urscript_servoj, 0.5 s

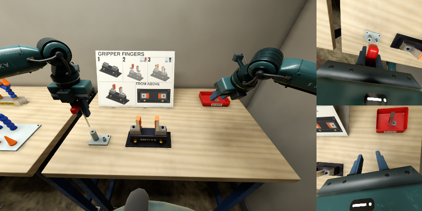R joints 97 71 -91 116 -106 69 43, 505 -306 169, 53 6 -85, 9 -100 -1, 38. L joints 104 43 -99 94 -79 91 42, 487 208 159, -2 0 -100, -14 -99 0, 17. Torso joints 371. Base. Head -8 39. Camera 114 -11 470, 77 -10 -63, -13 -99 0
servoj([1.7015, 1.2393, -1.5883, 2.0211, -1.8477, 1.2127, 0.7455]) # right
rq_move(167) # right
servoj([1.8208, 0.7491, -1.7247, 1.6399, -1.3757, 1.5915, 0.7408]) # left
rq_move(215) # left
set_torso([0.371])
set_base([0.000, 0.000, 0.0000])
set_head([-0.1317, 0.6810])

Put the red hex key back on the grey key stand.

servoj([1.7890, 0.7505, -1.7357, 1.6503, -1.4024, 1.5587, 0.7439]) # left
rq_move(255) # left
set_base([0.000, 0.000, 0.0001])
set_head([-0.1344, 0.6789])
